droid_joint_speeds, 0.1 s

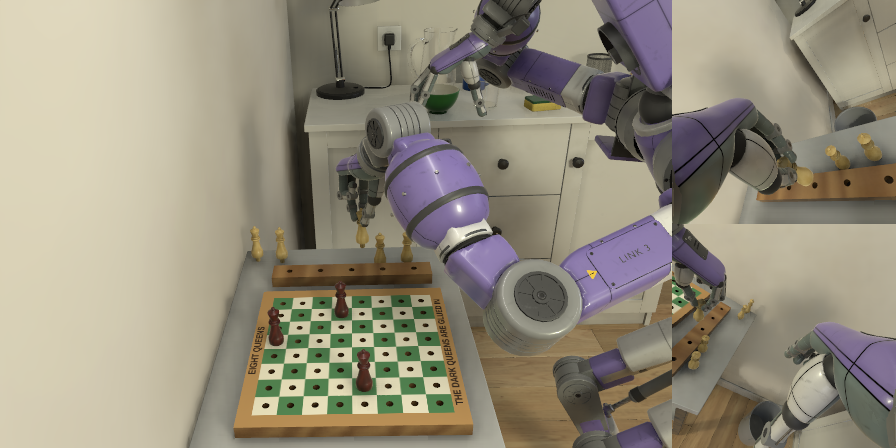R joints 132 49 -49 129 -97 115 -109, 438 -159 249, 0 0 -100, 100 0 0, 96, tips 15 -12 123, 21 106 124, 4 106 125, -13 107 122. L joints 107 31 -47 99 74 -81 -5, 584 44 132, 11 -4 -99, -50 86 -9, 5, tips 15 -35 124, 23 -55 125, 6 -56 125, -10 -42 57. Torso joints 255. Base. Camera 500 913 581, 13 -87 -47, -99 -12 -4

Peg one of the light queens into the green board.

[0.00, 0.00, 0.00, 0.00, 0.00, 0.00, 0.00, 0.00, 0.000, 0.000, 0.000, 0.000, 0.000, 0.000, 0.000, 0.000, 0.000, 0.000, 0.000, 0.000, -0.32, 0.57, 0.26, 0.39, 0.26, 0.03, -0.20, 1.00, 0.000, 0.000, 0.000, 0.000, 0.000, 0.000, 0.000, 0.000, 0.000, 0.000, 0.000, 0.000, 0.000, 0.000, 0.000, 0.00]
